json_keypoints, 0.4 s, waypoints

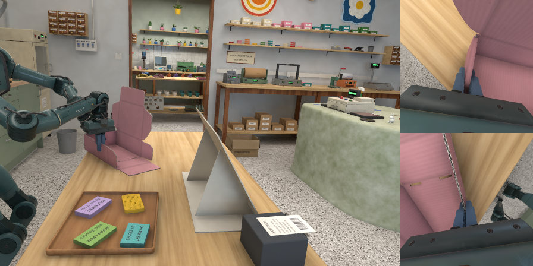R 517 -171 853, 0 5 -100, -91 -42 -3, 3. L 526 17 844, 52 23 -82, 42 -91 1, 10. Base. Camera 523 -1438 1244, 31 92 -24, 95 -31 5
{"right": {"points": [516.9, -177.4, 973.0, 527.4, -166.1, 853.4, 507.0, -175.6, 852.9]}, "left": {"points": [464.2, -10.4, 943.3, 532.7, 3.7, 844.7, 520.0, 30.9, 844.3]}, "base": [0.0, 0.0, 0.000]}

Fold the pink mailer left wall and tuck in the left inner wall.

{"right": {"points": [518.0, -177.5, 963.1, 524.6, -167.6, 843.2, 506.6, -176.2, 843.2]}, "left": {"points": [464.8, -8.1, 915.0, 531.2, 8.3, 815.4, 518.9, 33.9, 815.4]}, "base": [0.0, -0.1, 0.000]}
